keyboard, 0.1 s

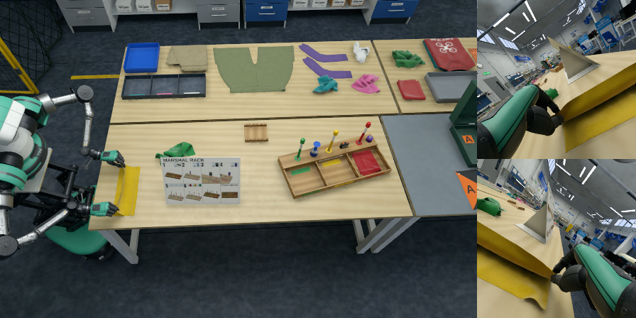R -662 1675 730, 50 85 12, 86 -51 4, 0, tips 12 41 124, 17 50 125, 7 45 63, -10 43 56, -22 42 51. L -678 1675 1010, 52 85 -8, -86 51 -4, 0, tips 16 -39 124, 17 -51 124, 7 -45 63, -10 -43 56, -22 -42 51. Base. Camera 1725, 0 84 53, 100 0 0

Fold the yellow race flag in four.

R> a3 f4 l1 L> a3 f4 l2
